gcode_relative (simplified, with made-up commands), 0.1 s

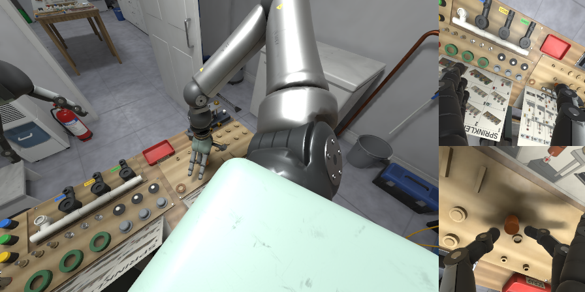R 356 -358 48, 0 0 -100, -21 98 0, 35, tips 0 -27 144, 23 98 133, 0 26 146, -23 98 133. L 556 -67 363, 0 0 -100, 0 -100 0, 126, tips 0 76 145, 23 -74 147, 0 -74 147, -23 -74 147. Camera 95 -66 623, 33 -52 -79, -84 -54 0

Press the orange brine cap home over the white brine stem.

T1 G91 G1 X-0.5 Y-0.2 Z-6.0 A0.0 B0.0 C0.0 S34.1
T1 M100 (thumb) 0.0 1.2 -1.0
T1 M100 (middle) 0.0 -1.4 -1.0
